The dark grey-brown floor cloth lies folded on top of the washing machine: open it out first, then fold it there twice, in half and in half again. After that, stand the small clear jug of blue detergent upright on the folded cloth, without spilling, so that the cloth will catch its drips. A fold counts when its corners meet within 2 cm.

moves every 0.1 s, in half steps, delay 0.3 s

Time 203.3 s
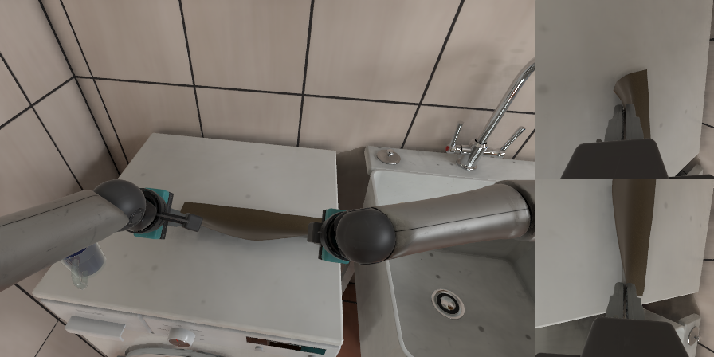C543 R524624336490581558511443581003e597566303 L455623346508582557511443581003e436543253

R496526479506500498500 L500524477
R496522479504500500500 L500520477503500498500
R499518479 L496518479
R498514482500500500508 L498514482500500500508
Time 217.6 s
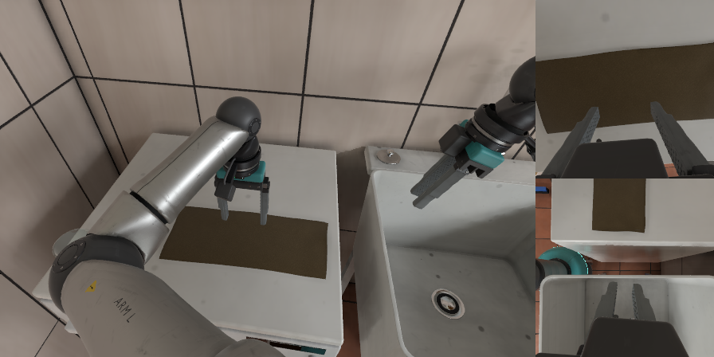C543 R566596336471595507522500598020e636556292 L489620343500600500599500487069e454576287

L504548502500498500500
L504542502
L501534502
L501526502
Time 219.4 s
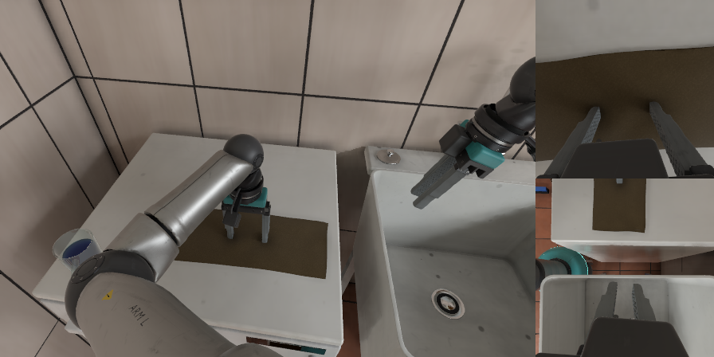C543 R566596336471595507522500598020e636556292 L490637344500600500599500488066e456582285

L500506500498500501490
hold
L499504498500500500495
hold
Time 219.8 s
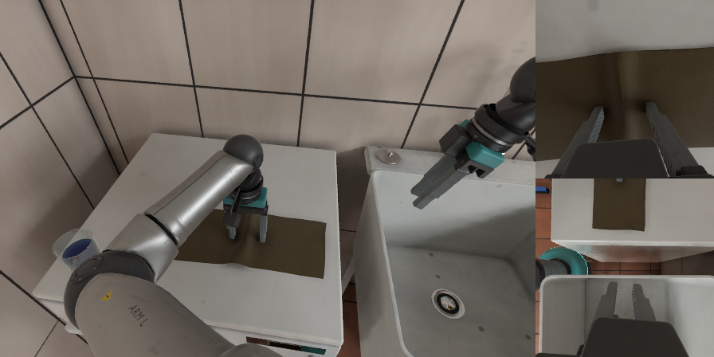C543 R566596336471595507522500598020e636556292 L490637344500600501599500487057e456582285

hold
L499504498498500501490
hold
L500506500500500500497
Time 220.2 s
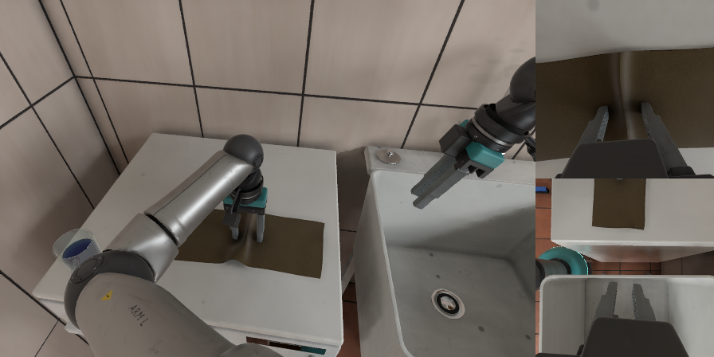C543 R566596336471595507522500598020e636556292 L490637345500600501599500487044e456582285

hold
hold
L499504498498500501490
hold
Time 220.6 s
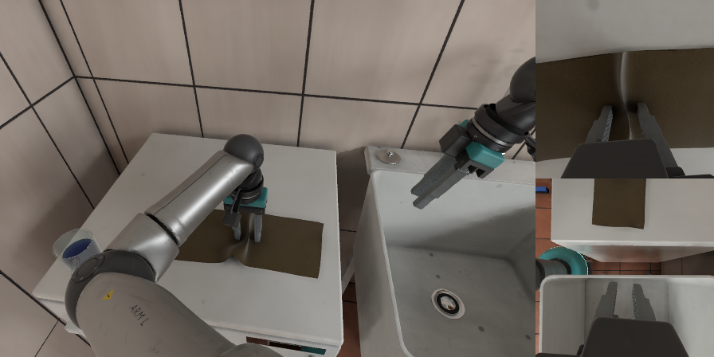C543 R566596336471595507522500598020e636556292 L490637345500600501599500487033e456582285

L500504500500500500496
hold
hold
hold
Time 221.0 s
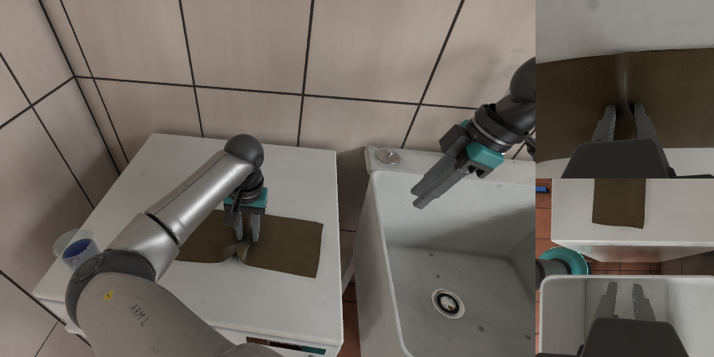C543 R566596336471595507522500598020e636556292 L490637344500600500599500487024e456582285

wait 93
L499504498498500501490
hold
L500504500500500500500
hold
L499504498500500500494
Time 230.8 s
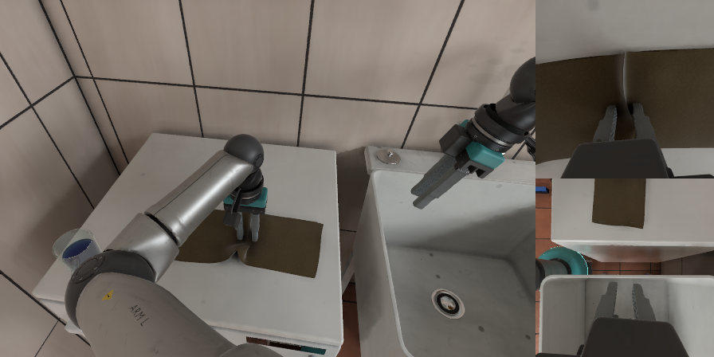C543 R566596336471595507522500598020e636556292 L490637344500600500599500487018e456582285

hold
L502504499500500500497
hold
L499504498499500498504
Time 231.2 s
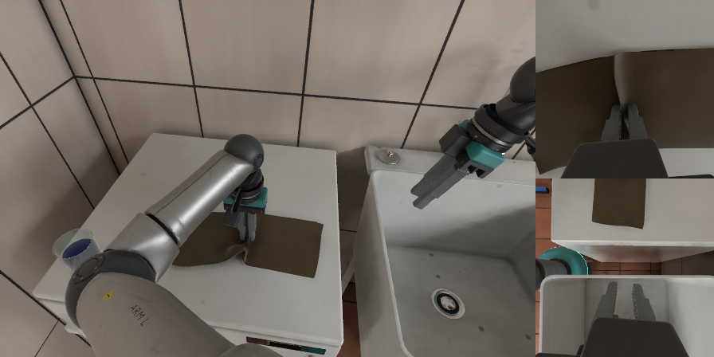C543 R566596336471595507522500598020e636556292 L490637345500600501599500487005e456582285

hold
hold
hold
hold
